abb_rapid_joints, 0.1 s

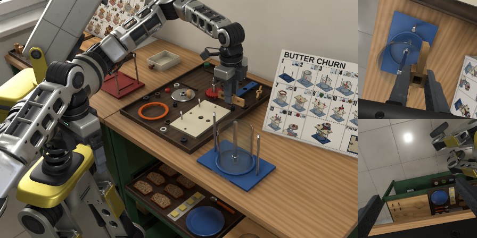R joints 117 56 -70 130 -49 111 -162, 250 -198 350, 0 0 -100, -91 41 0, 110. L joints -53 131 56 94 113 -85 17, 463 282 246, 0 0 -100, 33 94 0, 21. Torso joints 453. Base. Camera 756 -806 970, -33 75 -58, 93 35 -7
T_ROB_R: MoveAbsJ [116.9,56.4,-69.5,129.8,-48.6,110.7,-161.9], vmax, fine, tool0;
T_ROB_R: g_MoveTo 110.0;
T_ROB_L: MoveAbsJ [-52.7,130.9,55.9,93.7,113.2,-85.0,16.9], vmax, fine, tool0;
T_ROB_L: g_MoveTo 21.2;
Set_torso [453.5];
Set_base [0.0,0.0,0.0];

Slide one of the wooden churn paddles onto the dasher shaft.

T_ROB_L: MoveAbsJ [-54.4,133.5,56.4,91.6,113.6,-84.0,14.8], vmax, fine, tool0;
T_ROB_L: g_MoveTo 0.5;
